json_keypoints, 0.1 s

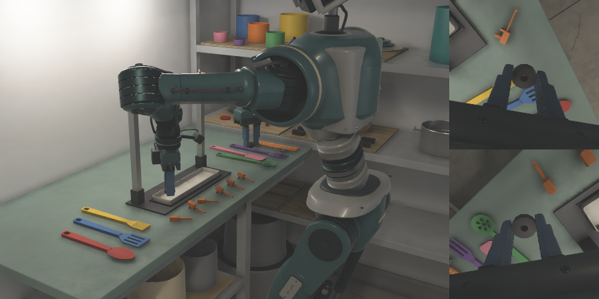R 369 -216 118, -1 -1 -100, 43 90 -1, 29. L 361 240 120, 1 0 -100, -71 71 -1, 29. Base. Camera -462 1265 694, 50 -80 -33, -84 -54 0
{"right": {"points": [370.3, -214.4, 237.6, 358.3, -237.6, 118.0, 379.2, -193.5, 117.3]}, "left": {"points": [359.1, 240.2, 239.7, 343.3, 257.7, 119.6, 377.8, 223.1, 119.9]}, "base": [0.0, 0.0, 0.000]}

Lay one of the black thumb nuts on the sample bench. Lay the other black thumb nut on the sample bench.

{"right": {"points": [356.4, -221.2, 191.6, 350.6, -230.2, 71.7, 360.7, -213.0, 71.5]}, "left": {"points": [355.3, 248.9, 190.8, 350.8, 257.1, 70.7, 362.7, 240.5, 70.8]}, "base": [0.0, -0.1, 0.000]}
